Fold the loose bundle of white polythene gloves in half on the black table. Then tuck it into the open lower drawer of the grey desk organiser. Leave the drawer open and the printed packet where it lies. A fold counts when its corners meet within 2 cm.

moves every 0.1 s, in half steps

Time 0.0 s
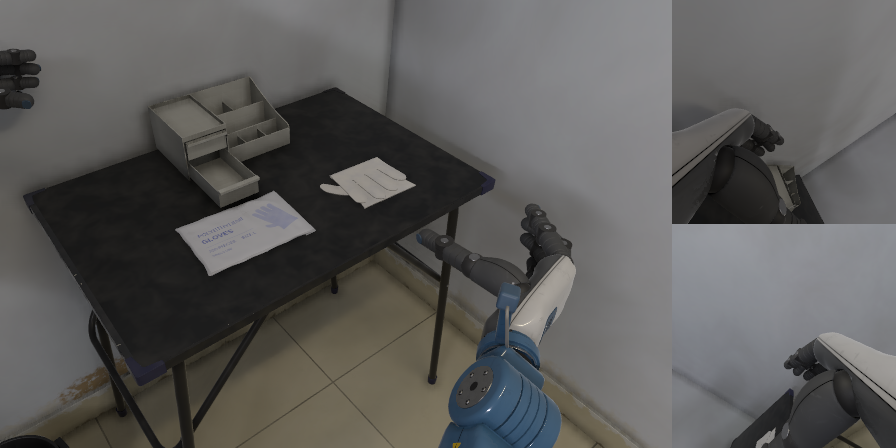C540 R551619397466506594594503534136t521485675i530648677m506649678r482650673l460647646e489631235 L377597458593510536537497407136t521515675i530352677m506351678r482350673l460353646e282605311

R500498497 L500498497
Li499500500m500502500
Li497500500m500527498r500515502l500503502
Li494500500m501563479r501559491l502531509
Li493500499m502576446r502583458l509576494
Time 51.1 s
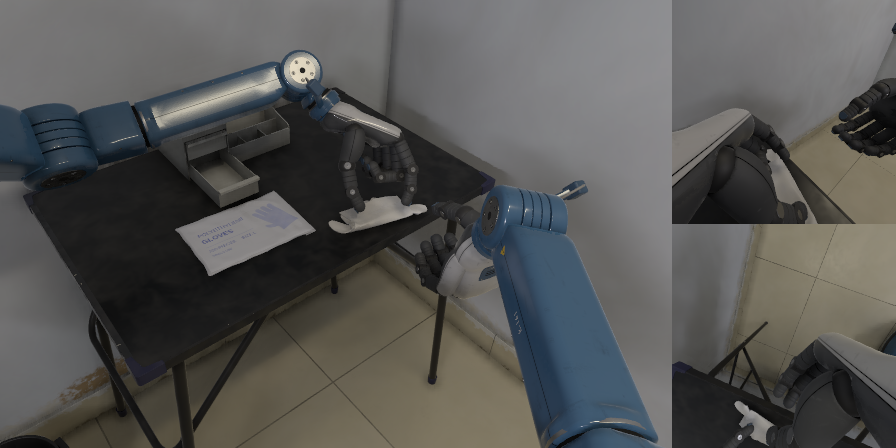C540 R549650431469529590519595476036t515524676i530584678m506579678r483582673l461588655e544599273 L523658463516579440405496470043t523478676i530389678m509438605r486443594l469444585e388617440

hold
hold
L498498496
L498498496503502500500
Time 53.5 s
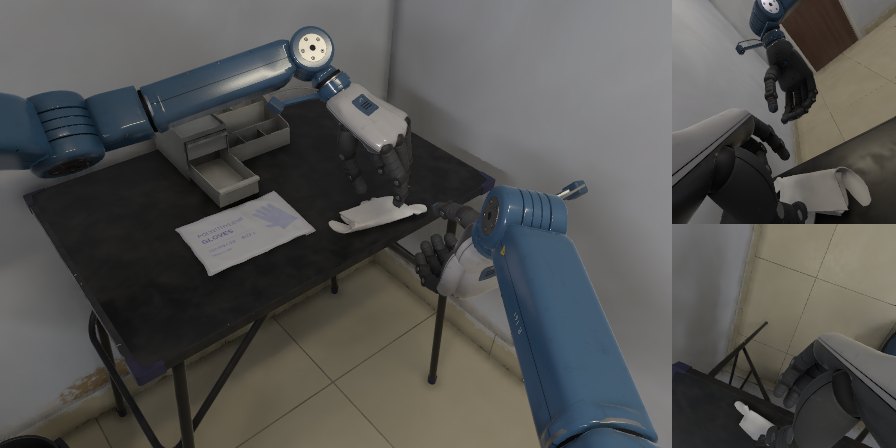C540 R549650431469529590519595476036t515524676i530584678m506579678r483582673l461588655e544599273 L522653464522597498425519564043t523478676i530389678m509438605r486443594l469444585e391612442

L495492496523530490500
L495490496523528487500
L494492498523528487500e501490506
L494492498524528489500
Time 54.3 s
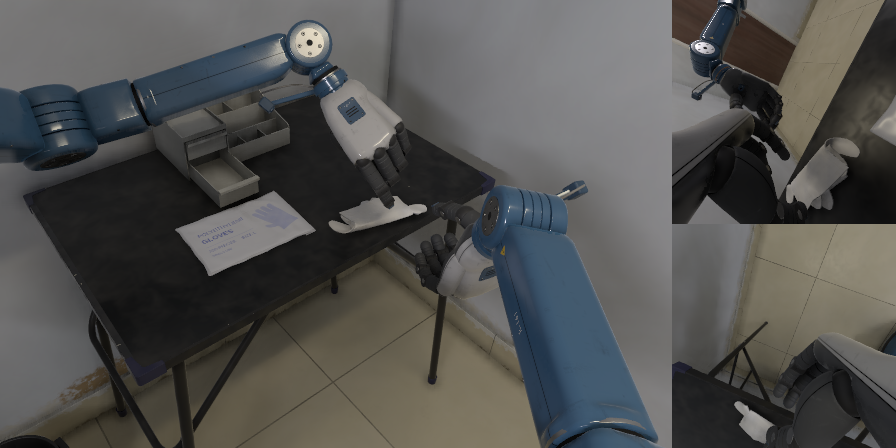C540 R549650431469529590519595476036t515524676i530584678m506579678r483582673l461588655e544599273 L522650465540590516457503590043t523478676i530389678m509438605r486443594l469444585e388611444

L497502498512514494500
L498506499508508496500
L500504497
hold
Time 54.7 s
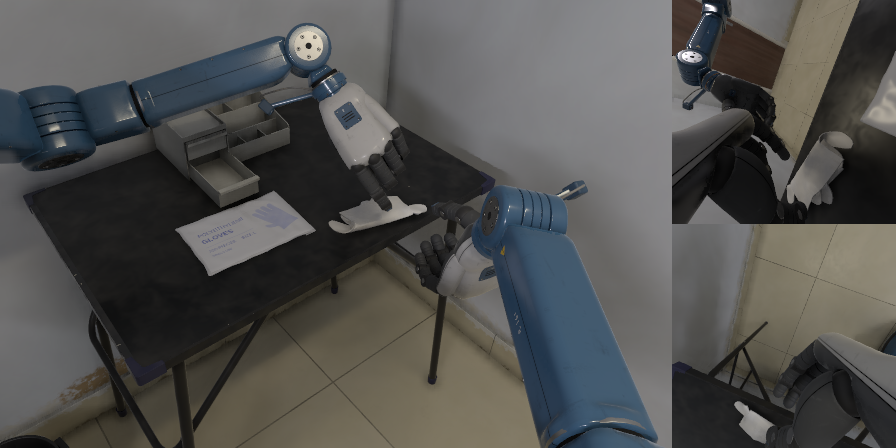C540 R549651432469529590519595476036t515524676i530584678m506579678r483582673l461588655e544599273 L522651465544588519463499593043t523478676i530389678m509438605r486443594l469444585e387611444

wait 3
L498502499t499505500i494495500
L496508499497498500500t499506500i494494500
L496518499496496499500i494495500
L494522501496494499500i496498500
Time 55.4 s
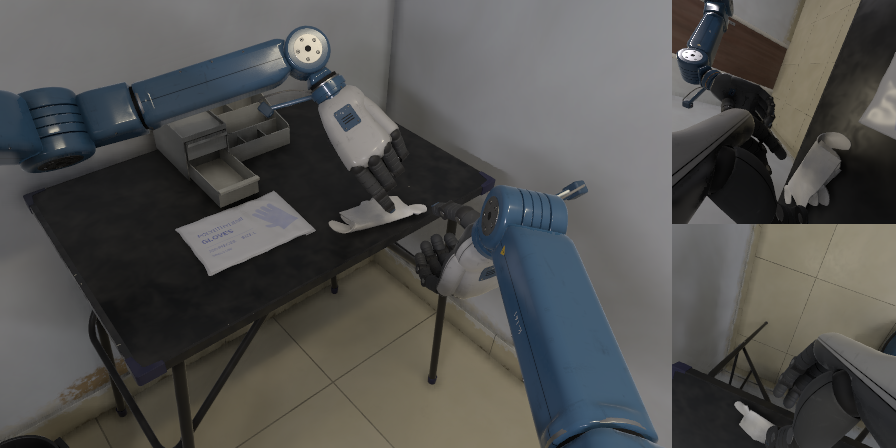C540 R549650431469529590519595476036t515524676i530584678m506579678r483582673l461588655e544599273 L521653465544588518462500593051t522484676i524383678m509438605r486443594l469444585e387612443

L496528499
L496526499i499500500
L497526498
L497524498
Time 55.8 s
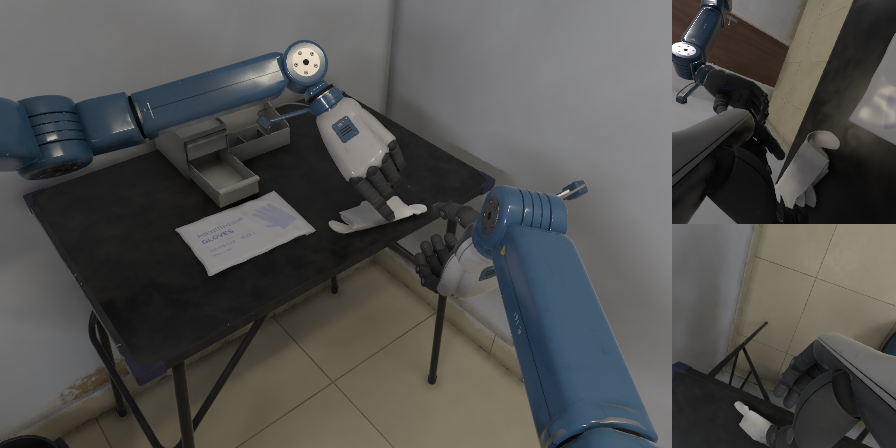C540 R549651432469529590519595476036t515524676i530584678m506579678r483582673l461588655e544599273 L521659466543588517461501592053t521484676i521382678m509438605r486443594l469444585e386614442

L498520496
L500514497
L498506499
hold
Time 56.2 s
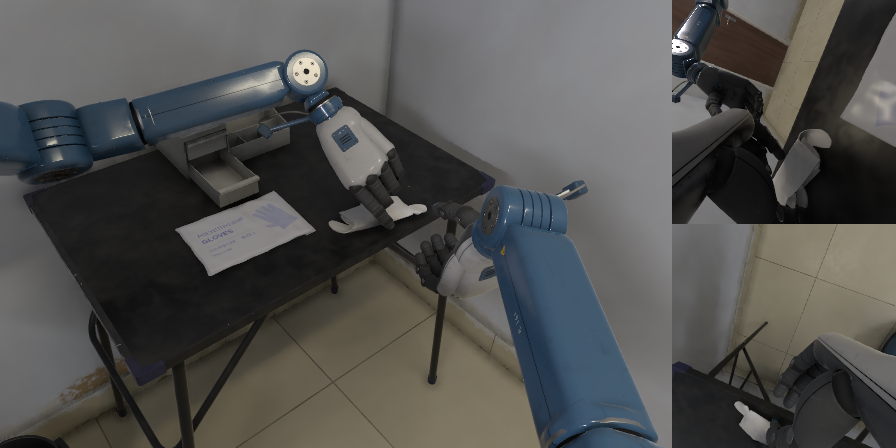C540 R549651432469529590519595476036t515524676i530584678m506579678r483582673l461588655e544599273 L521663466543588517461501592053t521484676i521382678m509438605r486443594l469444585e386616441

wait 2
L500498497
L500500497
L500502497
L498504499
hold
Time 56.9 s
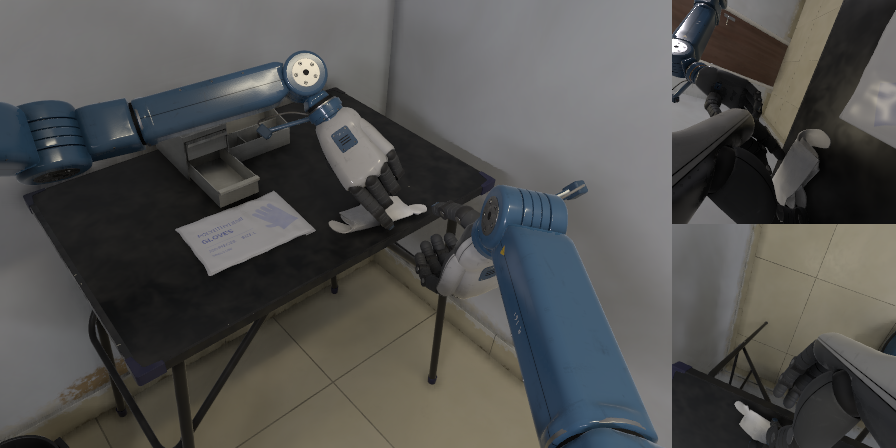C540 R548650431469529590519595476036t515524676i530584678m506579678r483582673l461588655e544599273 L520663466543588518460501592053t521484676i521382678m509438605r486443594l469444585e386616441

hold
Lt501496500i500504500
Lt501495500i500505500
Li500505500
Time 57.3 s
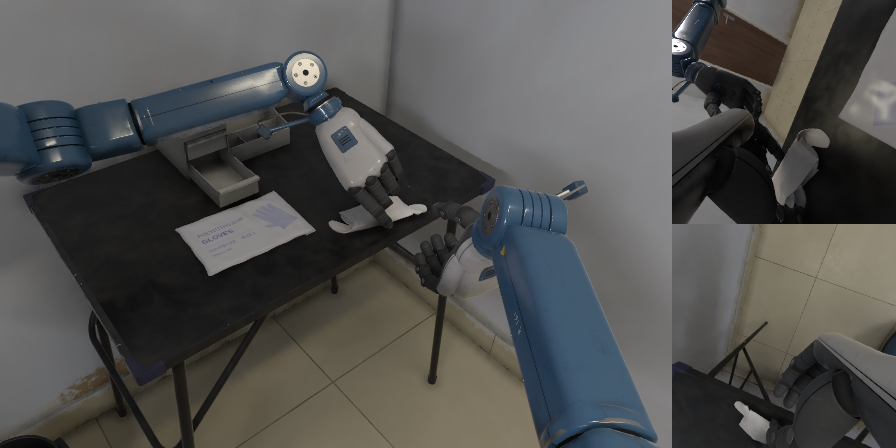C540 R549651431469529590519595476036t515524676i530584678m506579678r483582673l461588655e544599273 L520663466543588518460501592049t520482676i521386678m509438605r486443594l469444585e386616441

Lt501495500i500505500
Lt501495500i500505500
Li500505500
L500500497t502495500i501505500
